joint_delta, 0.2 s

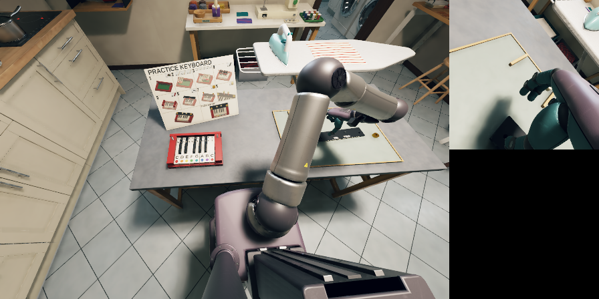R joints 22 50 -57 87 78 84 -118, 421 -364 97, -1 2 -100, 93 37 0, 64, tips 15 7 124, 24 86 125, 6 86 125, -10 41 65, -21 39 59. Torso joints 578. Base. Head -4 60. Camera 8 147 667, 50 -4 -87, -8 -100 0

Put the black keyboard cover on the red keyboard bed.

R599577515367557477602501t500500500i500500500m500500500r500500500l500500499
